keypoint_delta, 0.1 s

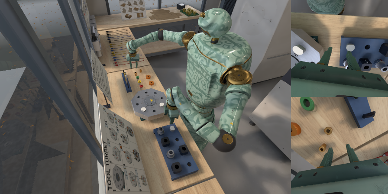R -128 763 1114, -1 100 0, -100 -1 7, 42. L 133 720 497, 0 100 1, 11 1 -99, 47. Base. Camera 1621, -2 73 69, 100 3 0

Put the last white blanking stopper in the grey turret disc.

R500500500500500500500500500 L510515467511500501490501497 B500500500
